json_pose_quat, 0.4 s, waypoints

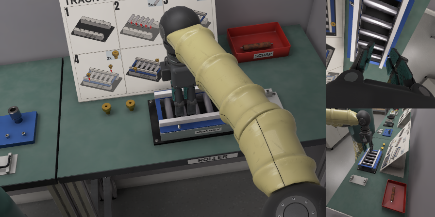R 654 -8 952, 0 0 -100, -53 -85 0, 43. Camera 219 -543 1700, 38 55 -74, 77 -63 -7
{"arm": {"position": [0.654, -0.008, 0.952], "rotation": [0.001, -0.962, 0.274, -0.002], "gripper": 0.043}}

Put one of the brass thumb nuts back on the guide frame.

{"arm": {"position": [0.613, 0.080, 0.950], "rotation": [0.000, -0.962, 0.272, -0.002]}}
